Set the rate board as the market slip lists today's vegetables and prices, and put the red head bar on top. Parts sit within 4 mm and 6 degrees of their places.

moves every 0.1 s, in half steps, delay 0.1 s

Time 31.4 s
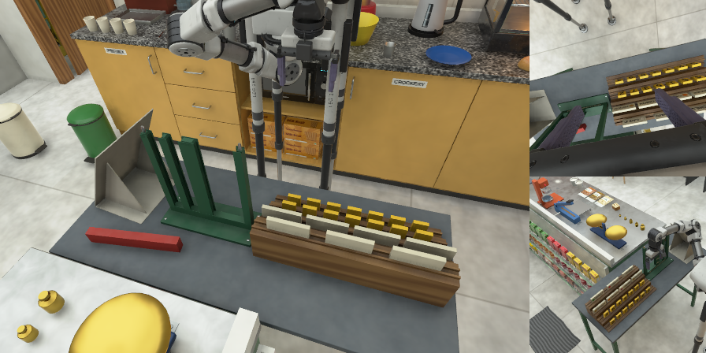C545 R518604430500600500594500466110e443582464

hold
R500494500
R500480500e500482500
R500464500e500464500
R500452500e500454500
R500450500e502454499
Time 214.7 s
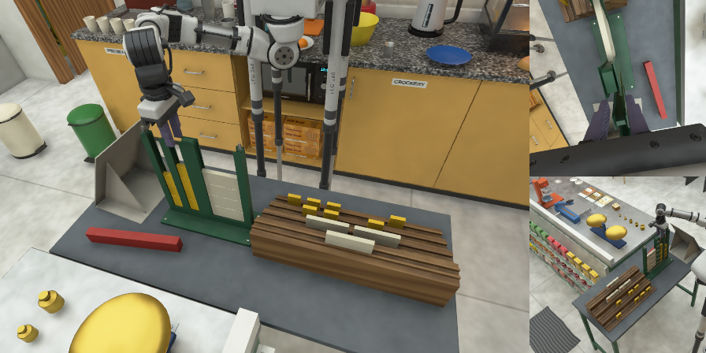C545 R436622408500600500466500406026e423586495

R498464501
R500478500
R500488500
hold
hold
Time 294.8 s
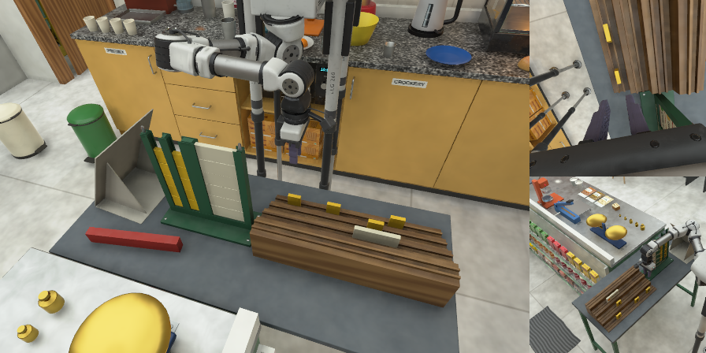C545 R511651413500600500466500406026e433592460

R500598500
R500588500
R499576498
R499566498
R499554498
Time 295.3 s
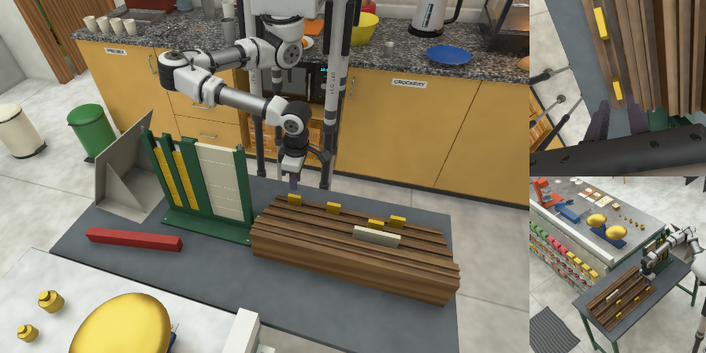C545 R511676413500600500466500406026e433603457

R499544498
R499536498
R500532500
R498530501
R498528501
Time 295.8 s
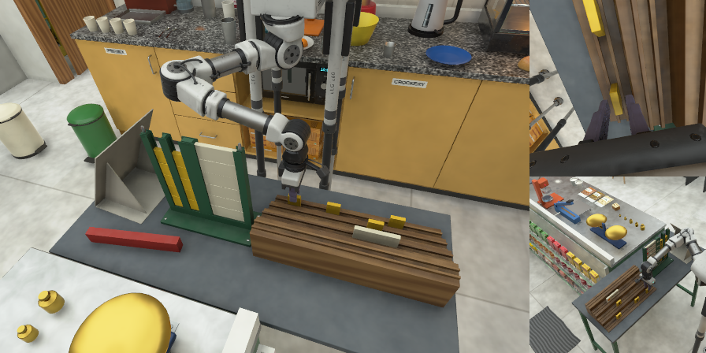C545 R511687413500600500466500406026e433609456

R498522501
R500514500
R500508500
hold
hold
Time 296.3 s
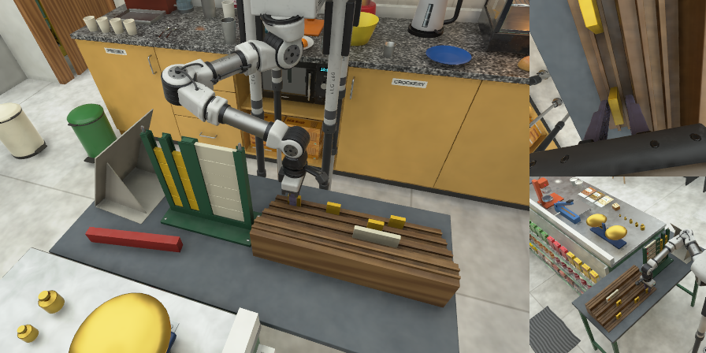C545 R510693413500600500466500406026e434612455

R500498500500500500474
hold
R500500500
hold
hold
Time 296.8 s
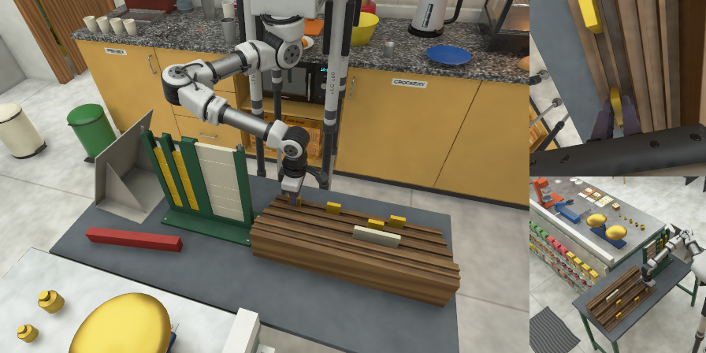C545 R511693413500600500466500406012e434612455

hold
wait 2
R497494499
R497488499
R497480499
R499470498
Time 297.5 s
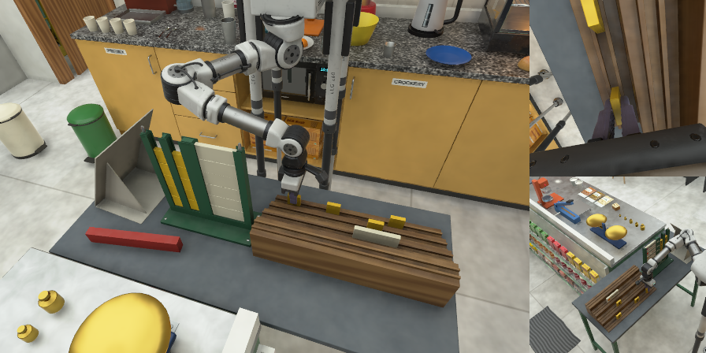C545 R510691413500600501466501406011e433611456

R500460500
R500450500
R500438500e498476507
R500426500
R500414500
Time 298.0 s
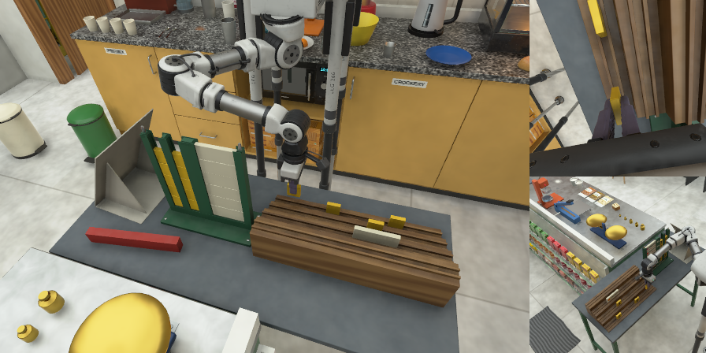C545 R510678413500600500466500406011e433606457

R500402500
R500394500
R500390500
R498390501
R496390499
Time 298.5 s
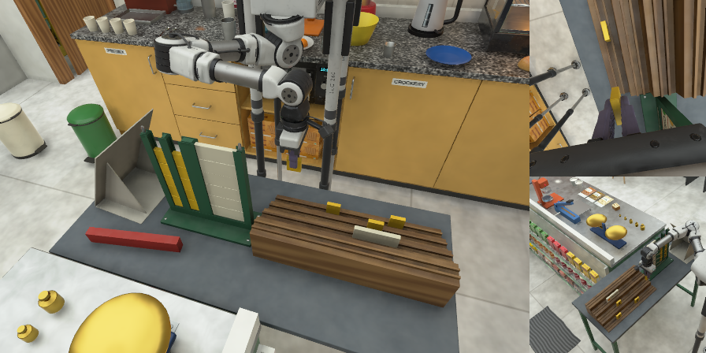C545 R510651413500600500466500406011e433593461

R495394497
R495400497
R489410499
R481420500
R472428499
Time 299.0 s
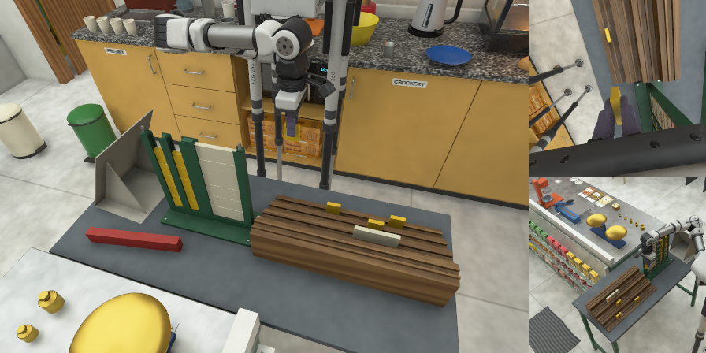C545 R508624413500600500466500406011e435581464

R468432498
R461440498
R453450497
R444460496
R435468496
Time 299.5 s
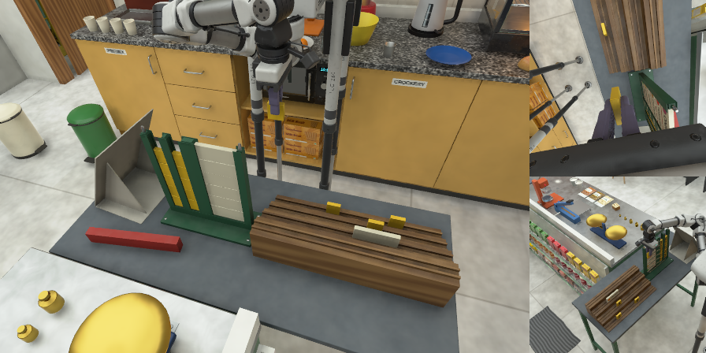C545 R498608412500600500466500406011e434576470

R427474495
R418480494
R409490493e482506542
R401496493e486494551
R394498492e486500545
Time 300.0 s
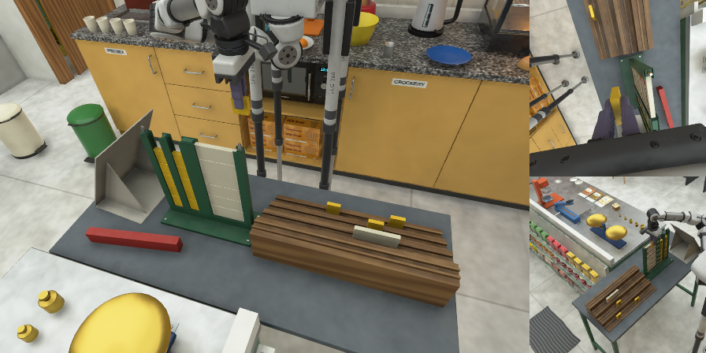C545 R476603411501600500466500406011e429578479

R395500489e486512532
R399502490e493500530
R404502492e499486534
R416498495e499490523
R427500497
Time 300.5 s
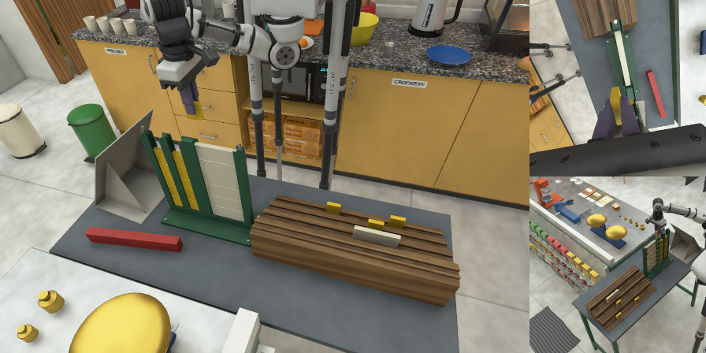C545 R449603409501600500466500406011e427577489

R442508496
R453516497
R466524499
R477532499
R487538500
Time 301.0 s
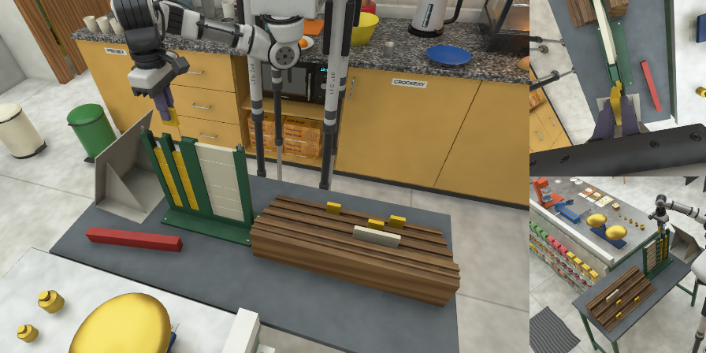C545 R436607408500600500466500406011e425580491

R494536500
R498528501
R500518500
R500508500
hold
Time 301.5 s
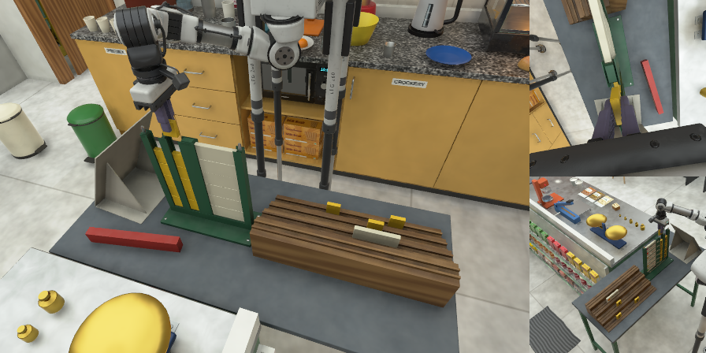C545 R435614408500600500466500406011e424584493

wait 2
R502504499
R504508499
R504512499
R502512499
R500512500
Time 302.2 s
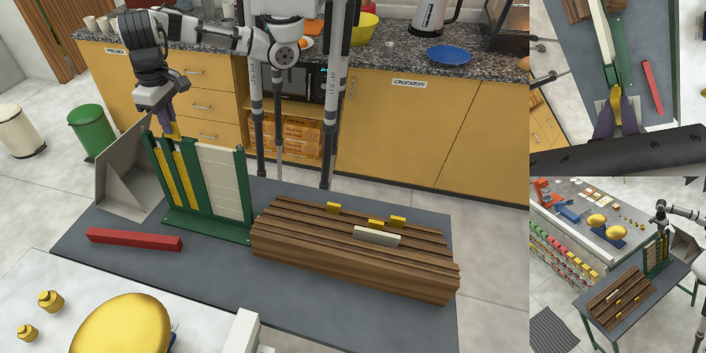C545 R436616408500600500466500406011e423585493

R498512501
R500512500
R499512498e501494504
R499514498e503490508
R499512498e501494508
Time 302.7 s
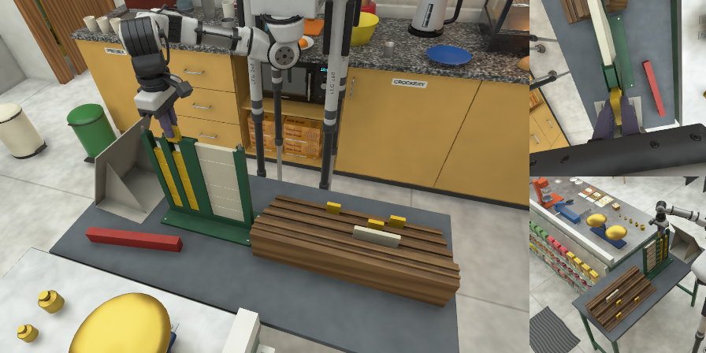C545 R436619408500600500466501406011e423586493

R499512498e501494508
R497512499e502492506
R497512499e501496504
R497512499
R499514498
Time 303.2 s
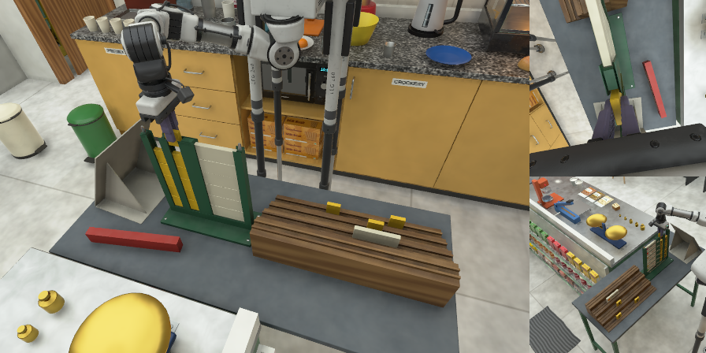C545 R436622408500600500466500406011e423584495

R499514498
R499514498
R499512498
R499512498
R499512498
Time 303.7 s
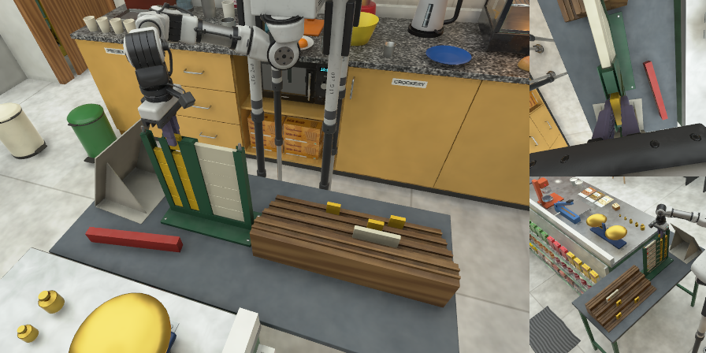C545 R436625408500600500466500406011e423585496

R499514498
R499512498
R499510496
hold
R499504498
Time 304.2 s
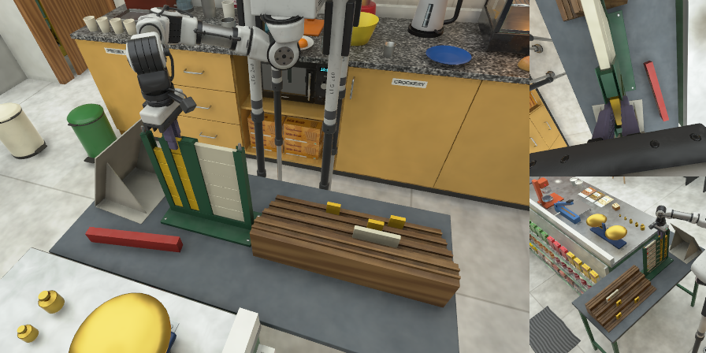C545 R436628408500600500466500406011e422587496

hold
hold
R500500500
hold
hold
hold
R499500498500500500515
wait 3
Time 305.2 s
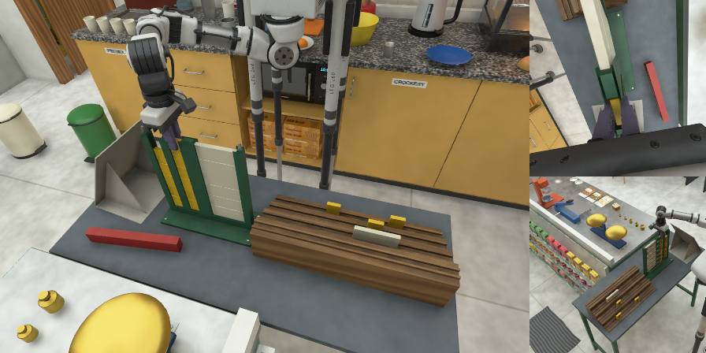C545 R436628408500600500466500406011e422587496

hold
hold
R501498502
R500494500
R500486500
R500472500
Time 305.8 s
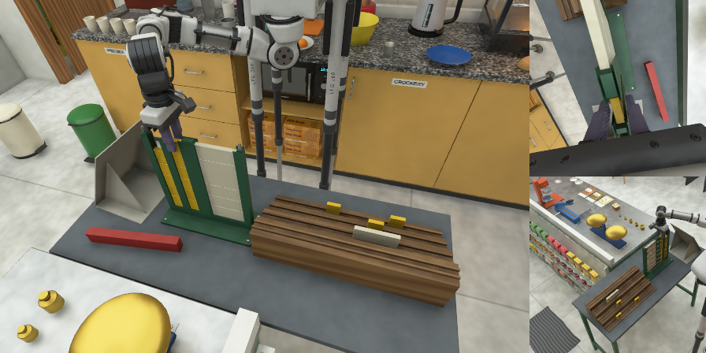C545 R435627408500600500466500406026e422587496

R500460500
R500454500
R500456500
R500466500
R500480500
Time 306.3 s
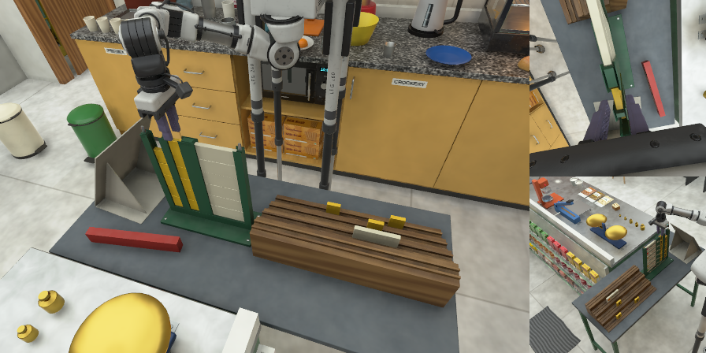C545 R435618408500600500466500406026e424582495

R500492500
hold
hold
R504498499
R509494497
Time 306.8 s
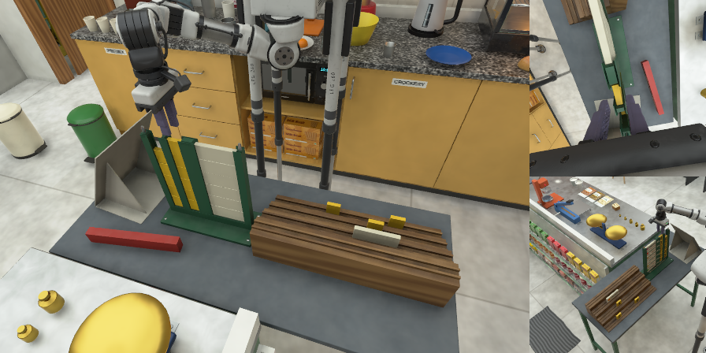C545 R436615408500600500466500406026e425581494

R519490494
R530486490
R545486485
R557486483
R572492482
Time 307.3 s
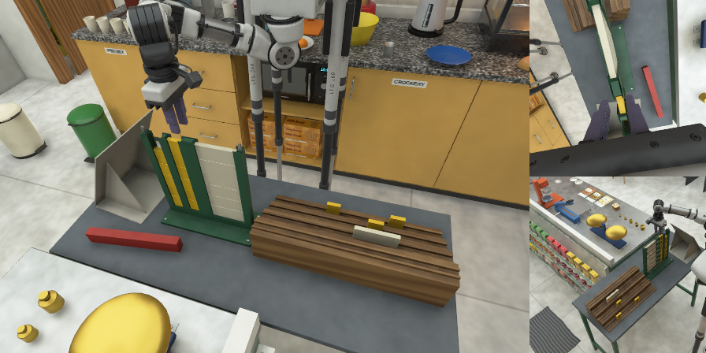C545 R444612405500600500466500406026e426579491

R584498480
R596500478
R602500476
R606500475
R607500472
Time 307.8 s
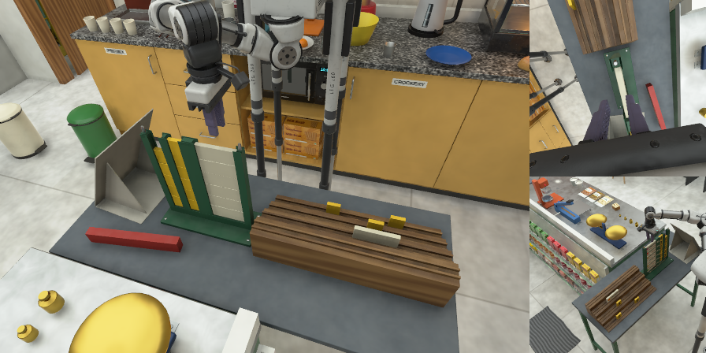C545 R468611400500600500466500406026e431575481

R609500474e532496432
R608502476e532510426
R607510479e536508431
R603518480
R598526484
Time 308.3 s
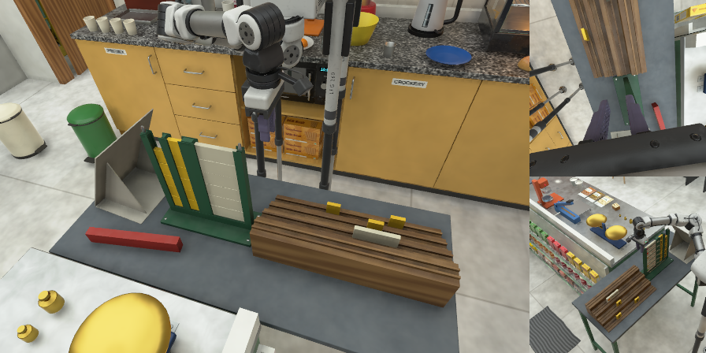C545 R496613393500600500466500406026e439574463

R593536488e535520440
R592548490e533540434
R591558495e535536440
R590564497
R588568498
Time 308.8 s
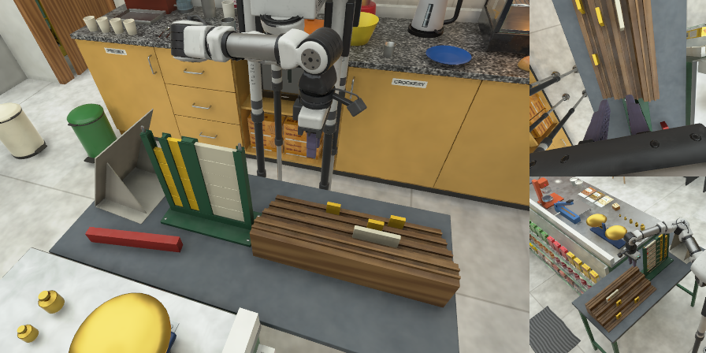C545 R521625391500600500466500406026e450579447

R587570496
R589566493
R591564495
R590564497
R589566495
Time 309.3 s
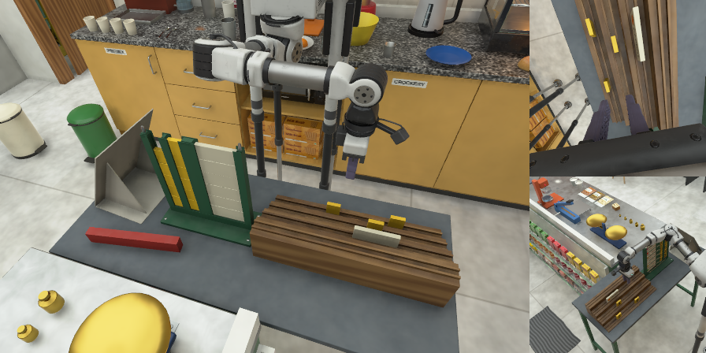C545 R545642390500600500466500406026e464585433

R589566493
R587566494
R583564497
R577560497
R568558496
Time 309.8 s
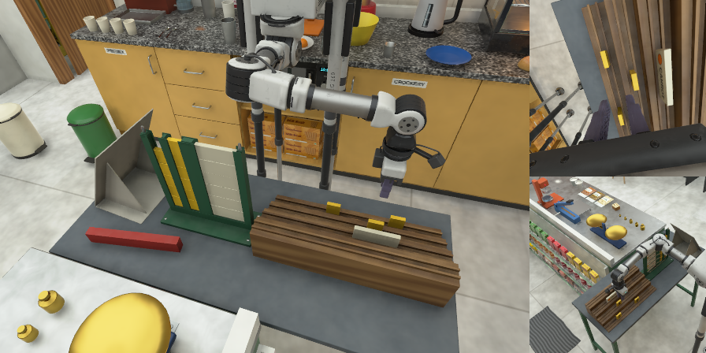C545 R568660389500600500466500406026e482593423

R556562498
R544566498
R529566499
R518564498
R510556499
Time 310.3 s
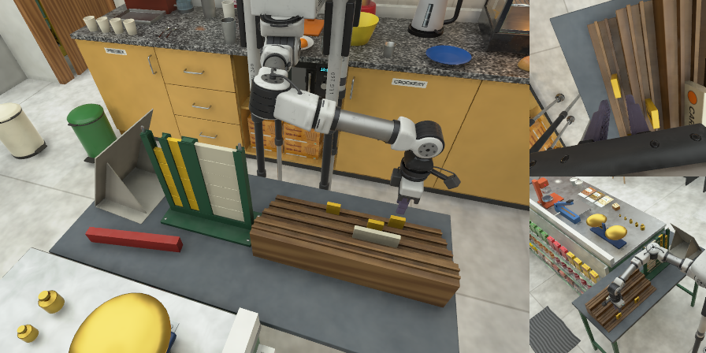C545 R580677388500600500466500406026e495602418

R506544498
R502538499
R500534500
R498532501
R498530501
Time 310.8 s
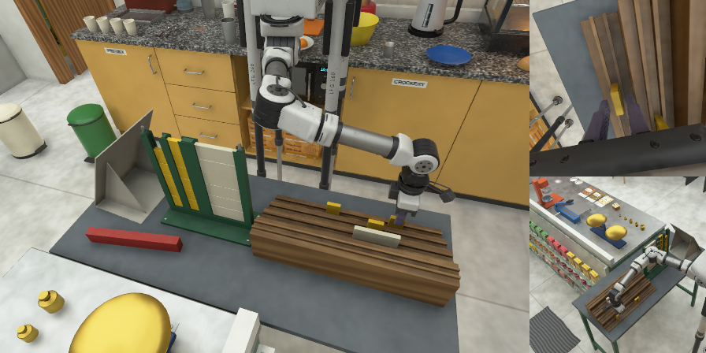C545 R581688388500600500466500406026e498609417

R500524500
R500516500
hold
hold
R498500501500500500474
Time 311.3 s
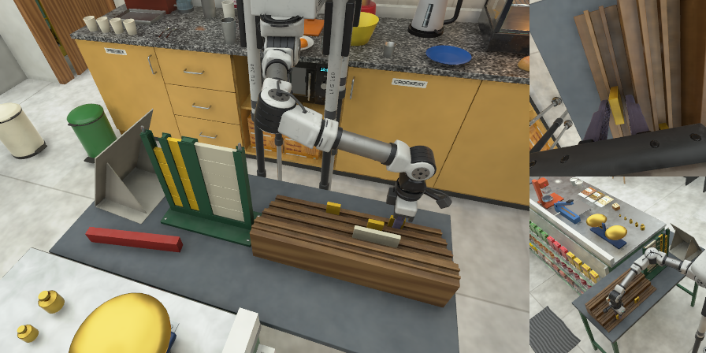C545 R581693388500600500466500406026e498612417

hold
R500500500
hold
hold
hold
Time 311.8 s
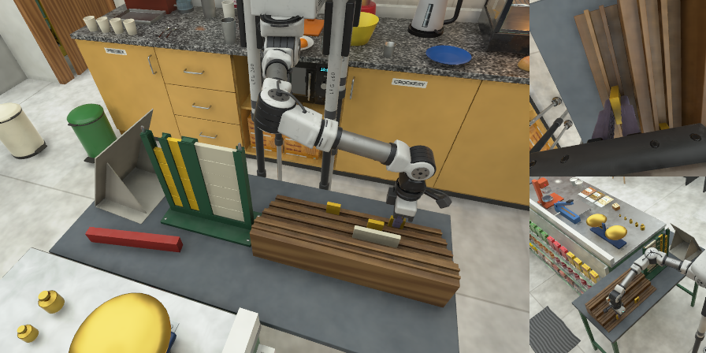C545 R581693388500600500466500406011e498612417

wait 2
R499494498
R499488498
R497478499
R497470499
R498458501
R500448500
